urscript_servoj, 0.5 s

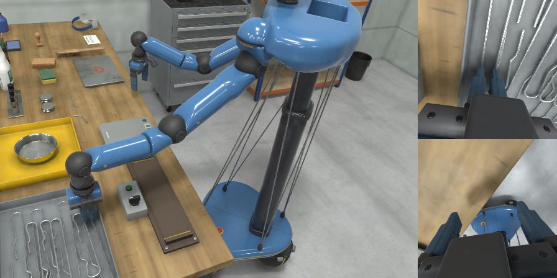R joints -21 48 66 0 -114 21, 637 2 964, 0 0 -100, 0 -100 0, 94. L joints 59 58 39 0 -97 78, 410 773 932, 0 0 -100, 68 73 0, 11. Torso joints 648. Camera -113 1382 1879, 20 -76 -62, -94 -34 11
servoj([-0.3728, 0.8303, 1.1521, 0.0002, -1.9826, 0.3731]) # right
rq_move(0) # right
servoj([1.0360, 1.0177, 0.6760, -0.0037, -1.6942, 1.3538]) # left
rq_move(224) # left
set_torso([0.648])

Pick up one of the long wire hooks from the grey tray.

servoj([1.0508, 1.1173, 0.4649, -0.0037, -1.5830, 1.3271]) # left
